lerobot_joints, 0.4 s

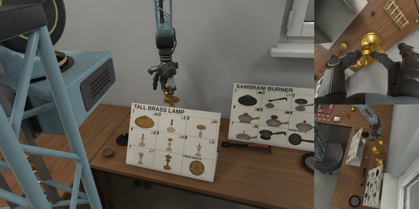R joints 19 69 15 85 -28 30 -27, 776 -107 250, -1 1 -100, 78 62 0, 29, tips 0 -28 175, 30 95 176, 0 25 177, -30 105 172. Torso joints 870. Camera -279 -336 805, 83 23 -50, 22 -97 -7
{"j1.pos": 18.7, "j2.pos": 69.0, "j3.pos": 14.8, "j4.pos": 85.3, "j5.pos": -28.3, "j6.pos": 29.9, "j7.pos": -26.6, "grip.pos": 19, "thumb_x.pos": 0.0, "thumb_y.pos": -27.5, "thumb_z.pos": 175.3, "index_x.pos": 30.3, "index_y.pos": 95.1, "index_z.pos": 176.0, "middle_x.pos": 0.0, "middle_y.pos": 24.9, "middle_z.pos": 177.2, "ring_x.pos": -30.3, "ring_y.pos": 105.1, "ring_z.pos": 172.2, "t1.pos": 869.6}

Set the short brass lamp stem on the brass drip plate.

{"j1.pos": 20.9, "j2.pos": 70.3, "j3.pos": 18.5, "j4.pos": 83.4, "j5.pos": -33.9, "j6.pos": 32.2, "j7.pos": -40.5, "grip.pos": 9, "thumb_x.pos": 0.0, "thumb_y.pos": -7.1, "thumb_z.pos": 167.8, "index_x.pos": 30.3, "index_y.pos": 94.8, "index_z.pos": 176.1, "middle_x.pos": 0.0, "middle_y.pos": -4.8, "middle_z.pos": 164.6, "ring_x.pos": -30.3, "ring_y.pos": 108.1, "ring_z.pos": 170.1, "t1.pos": 869.7}
